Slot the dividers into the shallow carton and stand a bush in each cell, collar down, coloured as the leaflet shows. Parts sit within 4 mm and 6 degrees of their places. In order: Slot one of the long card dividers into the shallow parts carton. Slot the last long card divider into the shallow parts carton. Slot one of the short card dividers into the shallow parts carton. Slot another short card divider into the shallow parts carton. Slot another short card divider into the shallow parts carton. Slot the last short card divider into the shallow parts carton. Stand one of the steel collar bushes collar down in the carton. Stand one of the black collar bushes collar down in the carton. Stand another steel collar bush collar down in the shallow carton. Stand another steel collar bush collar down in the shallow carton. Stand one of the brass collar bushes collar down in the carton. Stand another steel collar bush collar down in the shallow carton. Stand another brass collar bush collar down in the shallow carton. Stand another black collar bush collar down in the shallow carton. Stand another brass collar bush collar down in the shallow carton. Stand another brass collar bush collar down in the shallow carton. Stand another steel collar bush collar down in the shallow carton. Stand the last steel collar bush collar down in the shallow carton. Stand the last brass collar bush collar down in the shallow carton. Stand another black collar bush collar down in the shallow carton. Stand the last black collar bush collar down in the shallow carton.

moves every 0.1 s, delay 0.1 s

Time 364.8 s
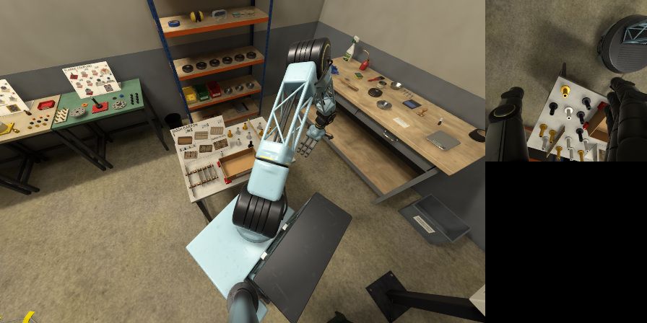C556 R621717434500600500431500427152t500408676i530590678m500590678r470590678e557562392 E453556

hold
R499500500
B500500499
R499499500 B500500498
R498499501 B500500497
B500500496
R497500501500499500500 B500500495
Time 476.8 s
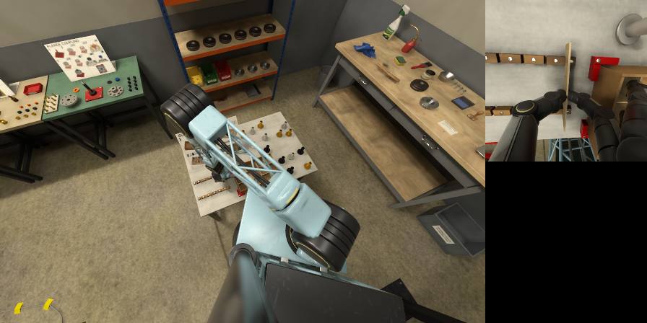C565 R471772347508600503593491536000t500490675i530611668m500509677r470613666e467587332 E513565

Ri500508494r500508494
Ri500511491r500515488
Ri500513490r500514489
Ri500511490r500509493
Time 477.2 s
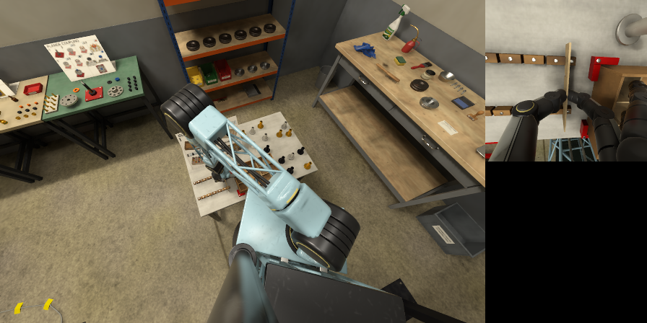C565 R471772347508600503593491536000t500490675i530619662m500509677r470623659e467587332 E513565

hold
hold
hold
hold
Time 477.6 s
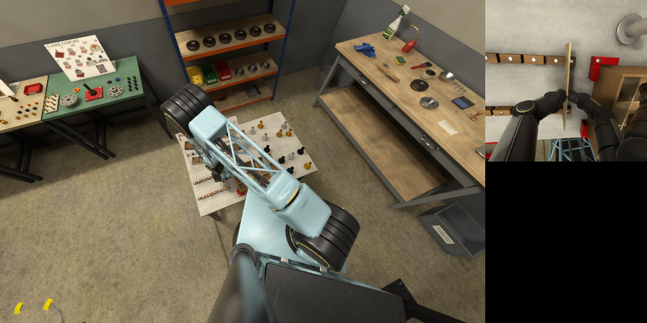C565 R471772347508600503593491536000t500490675i530626655m500509677r470626656e467587332 E513565

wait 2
R500490500
R499480500
R498471500
R498467501
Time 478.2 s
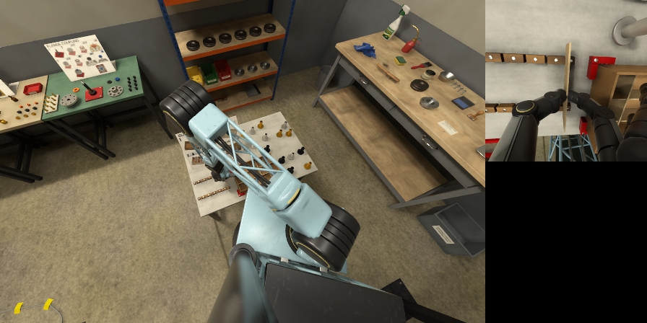C565 R471766347508600503593491536000t500490675i530626655m500509677r470626656e468580331 E513565

R499465502
R503465502
R516473503
R528482505500500499500
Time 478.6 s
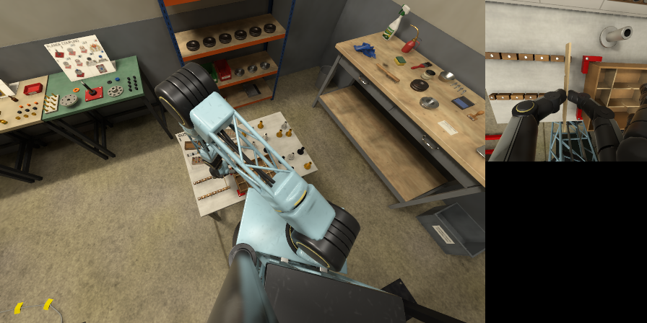C565 R472751347508600504593491536000t500490675i530626655m500509677r470626656e474567329 E513565

R534490505
R535494505
R537497505500500499500
R539498507
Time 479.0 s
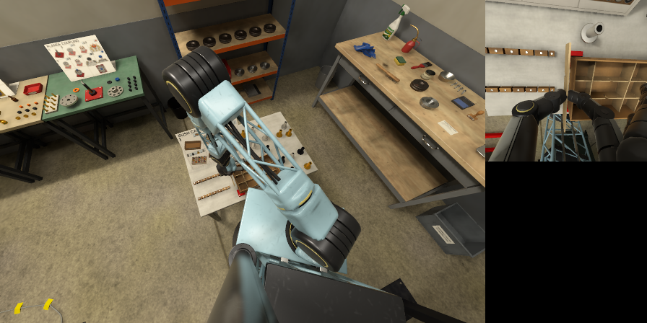C565 R486747349509600504593490536000t500490675i530626655m500509677r470626656e481563333 E513565

R540499506
R539499505500500499500
R538500505
R536502505
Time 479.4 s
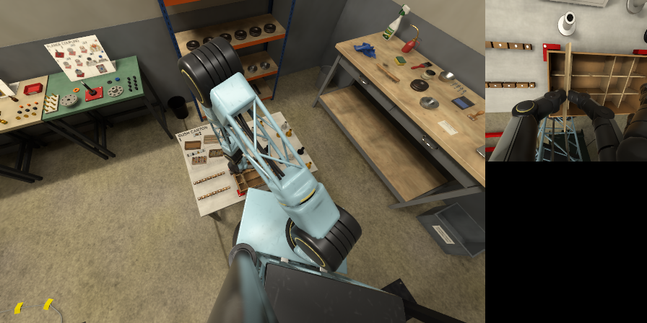C565 R503747352510599504593489536000t500490675i530626655m500509677r470626656e488563340 E513565

R535505506500500499500e511507514
R533507505e508510512
R524508503e504511510
R515508502e501510507
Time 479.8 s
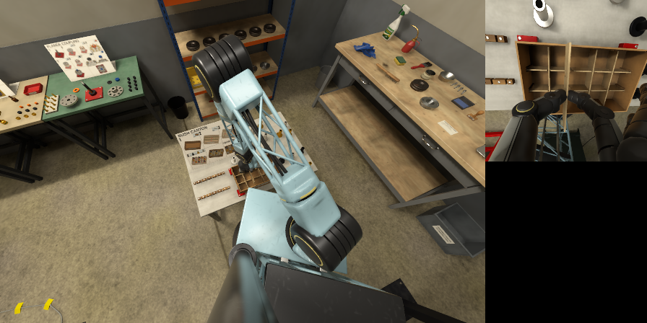C565 R518749354511599504593489536000t500490675i530626655m500509677r470626656e493566346 E513565

R506505502e499507503
R502502501e499503500
Re498500499
hold
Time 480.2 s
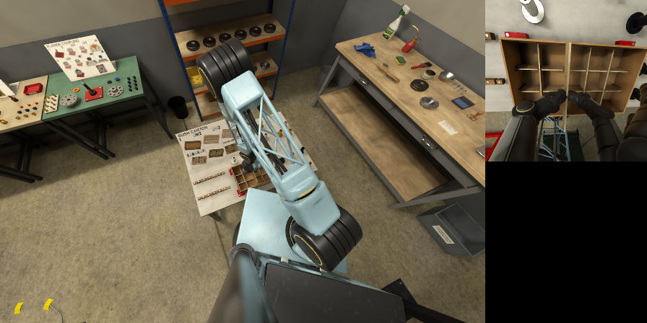C565 R520751354511599504593489536000t500490675i530626655m500509677r470626656e493568346 E513565

R500500500
R500503501
R501505502
R501504502
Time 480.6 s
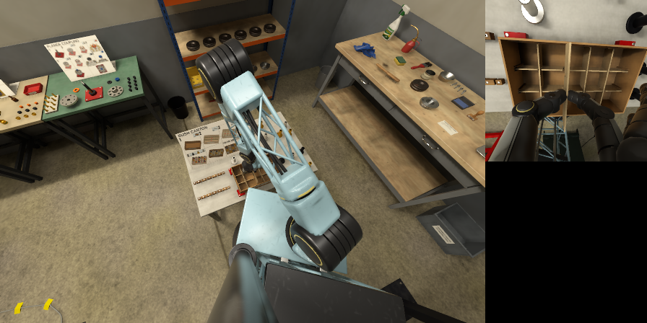C565 R520752355511599504593488536000t500490675i530626655m500509677r470626656e493570347 E513565

hold
hold
R501500499
hold
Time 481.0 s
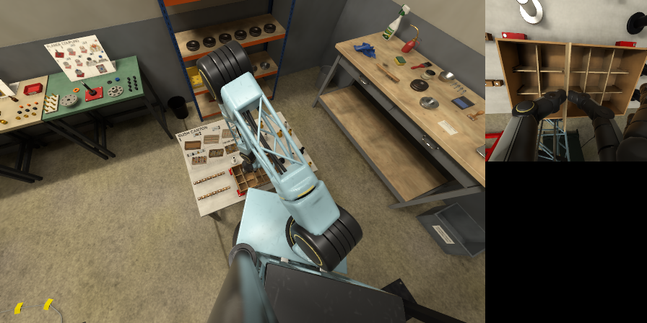C565 R520753355511599504593488536000t500490675i530626655m500509677r470626656e493570347 E513565

hold
R500500499
R500502499
R501503500
R501505501
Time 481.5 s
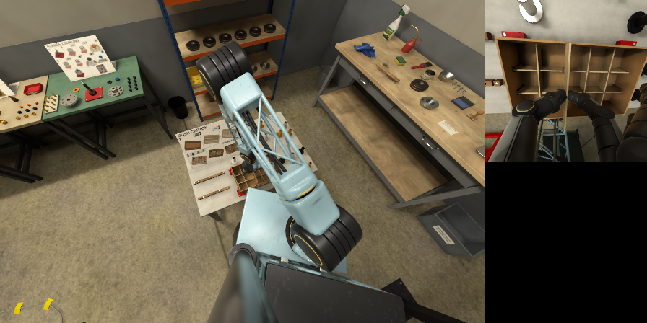C565 R520753355511599504593488536000t500490675i530626655m500509677r470626656e492571348 E513565

R501506501
R500504500
hold
hold
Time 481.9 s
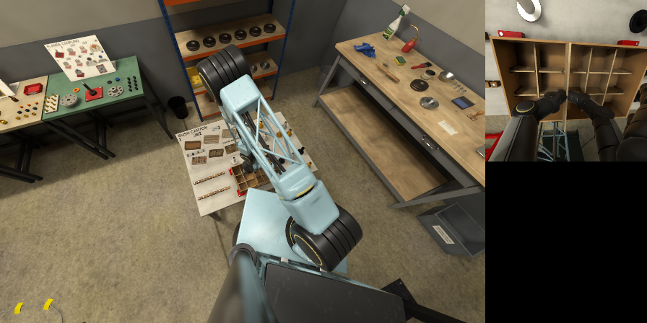C565 R521755355511599504593488536000t500490675i530626655m500509677r470626656e492573348 E513565

hold
R500503500
R500507500
R501510500
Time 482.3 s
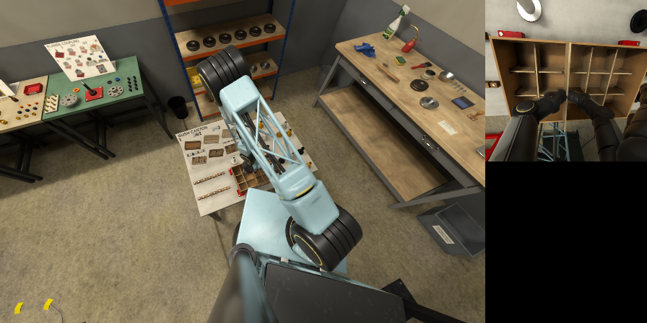C565 R521757355511599504593488536000t500490675i530626655m500509677r470626656e491574349 E513565

R501511501
R501511500
R500512499
R500512499
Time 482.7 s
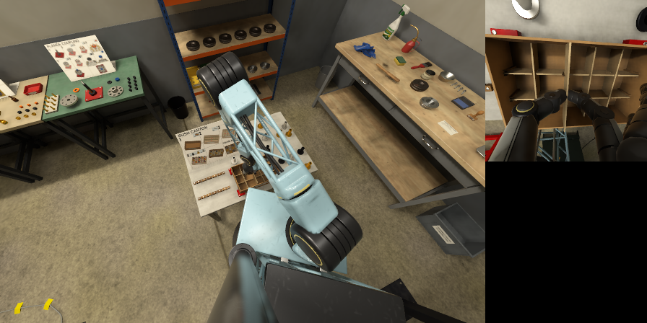C565 R521762355511599504593488536000t500490675i530626655m500509677r470626656e490579350 E513565

R500513500
R501513500
R501513500
R501512500
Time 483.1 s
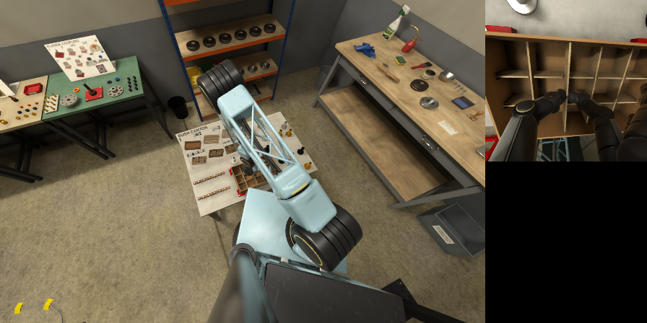C565 R521767355511599504593488536000t500490675i530626655m500509677r470626656e488585351 E513565

R500511500
R500509501
R500506500
hold
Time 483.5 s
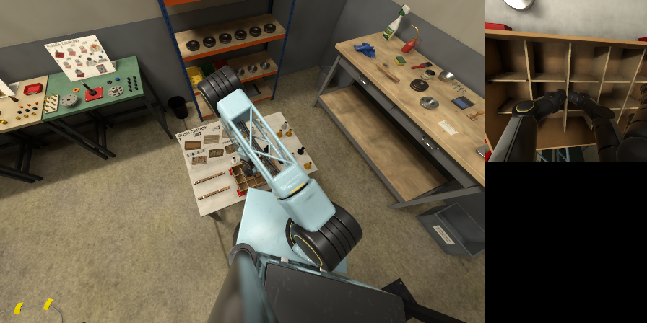C565 R521771355511599504593488536000t500490675i530626655m500509677r470626656e488589352 E513565

R500501500
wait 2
Rt500513494m500479490
Rt500500501m500499500
Rt500499500m500501500
R500502500
Rt500499499m500500499
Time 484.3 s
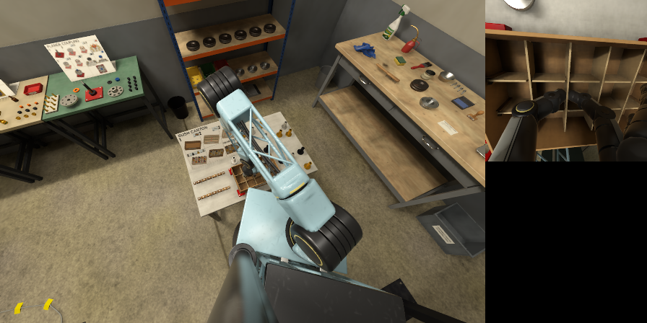C565 R521771355511599504593488536000t500488675i530626655m500512678r470626656e487590352 E513565

hold
Rt500495500m500504500
Rt500492500i500500501m500506500r500499501
Rt500492500i500499501m500506500
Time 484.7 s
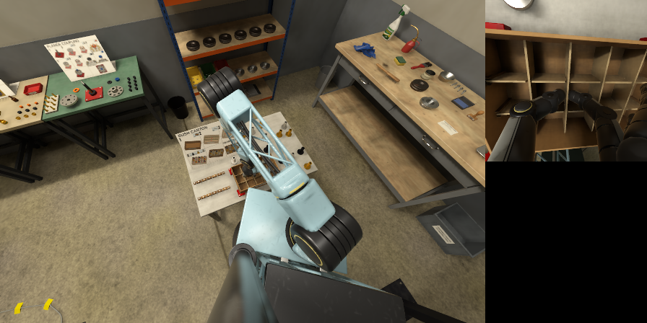C565 R521772355511599504593488536007t500485675i530626655m500515678r470626656e487590352 E513565

Rt500495501m500503501
Rt500498501
hold
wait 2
R500491500t500499500i500500501m500501500
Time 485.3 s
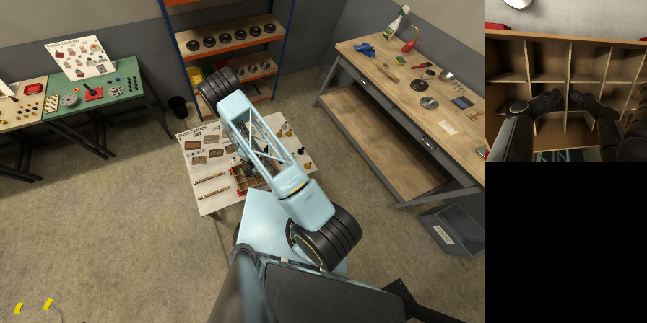C565 R521771355511599504593488536015t500480676i530625656m500518679r470625656e487590352 E513565

R500481499t500495500m500505500
R500471499t500492500m500508500
R499466501t500489500i500499501m500511500
R494469506t500491500m500509500
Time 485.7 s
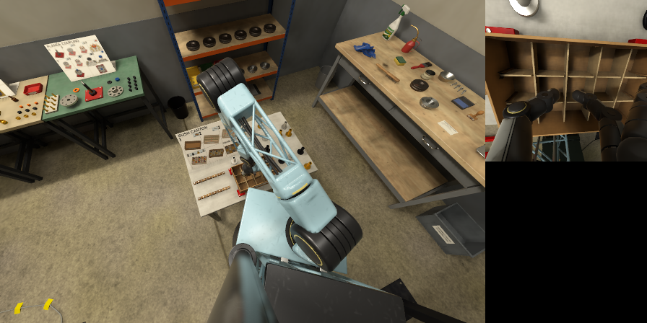C565 R520760355511599504593488536028t500474676i530625657m500525679r470625656e491578350 E513565

R488476511
R482484517499500501500
R477490522
R475494525499500501500
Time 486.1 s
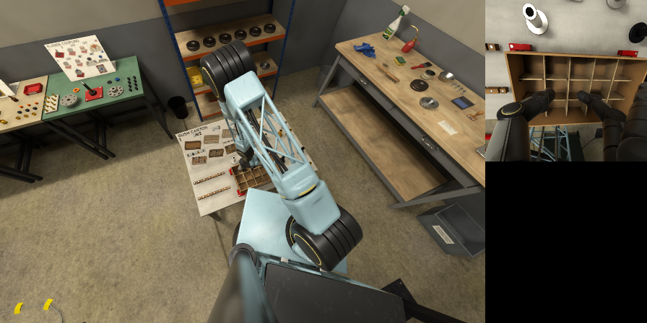C565 R513752362510599504593489536039t500468676i530625657m500530679r470625656e496569349 E513565

R474497524
R474498525500500502500
R474498526
R475500526
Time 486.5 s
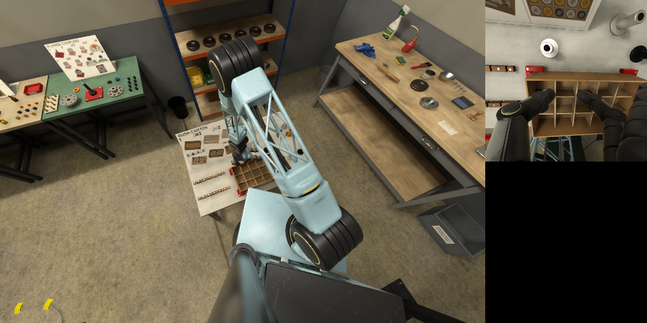C565 R502751373508600503593491536040t500468676i530625657m500530679r470625656e500568351 E513565

R476502525499500501500
R475505524499500502500e510510512
R476506523e508512511
R482507516
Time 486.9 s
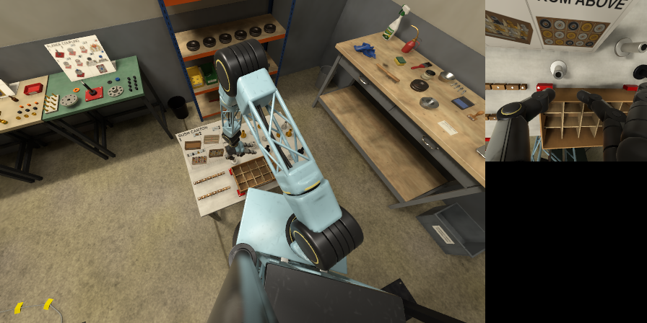C565 R491753384507600502593493536040t500468676i530625657m500530679r470625656e503573355 E513565

R489507509500500501500
R496504504
hold
hold
